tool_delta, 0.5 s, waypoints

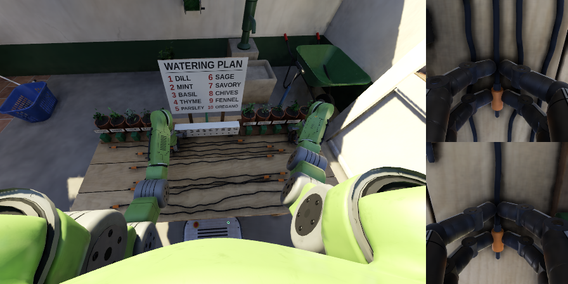R 485 727 460, -2 100 0, -6 -1 100, 0, tips 19 -8 145, 18 8 144, -18 12 146, -18 -11 145. L -224 727 411, 1 100 0, 7 0 -100, 2, tips 18 9 145, 18 -9 145, -18 -11 145, -18 12 146. Base. Camera 741, 0 85 53, 100 0 0

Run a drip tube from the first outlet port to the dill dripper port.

R515487454501498489500t500511495i500483491m500477489r500521490 L506514457501499516498t500490495i500516492m500518492r500481491 B500500500
